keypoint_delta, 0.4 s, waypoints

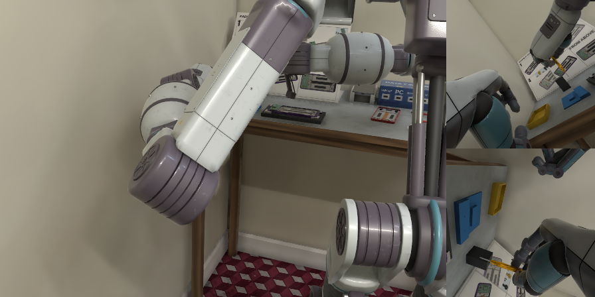R 138 307 1501, 22 27 94, -97 -4 24, 2, tips 21 45 153, 34 68 155, 8 68 154. L -46 375 1365, 4 73 68, -15 68 -72, 15, tips 24 -33 133, 26 -83 135, 8 -54 93. Base. Camera 1254, 1 37 93, 100 -3 0

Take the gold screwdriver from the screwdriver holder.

R501509494496500502504501500t505522492i497487495m500490495 L500500500499503497500496503t500500500i500500500m500500500
